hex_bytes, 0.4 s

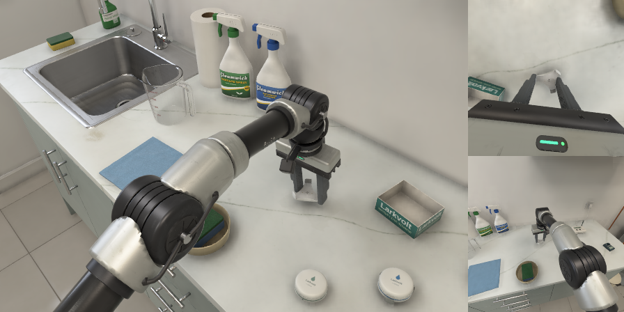R 125 728 675, 11 98 14, -77 0 64, 53. Camera 769, -5 67 74, 100 7 0

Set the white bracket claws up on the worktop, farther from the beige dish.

8208028BA800800800A68
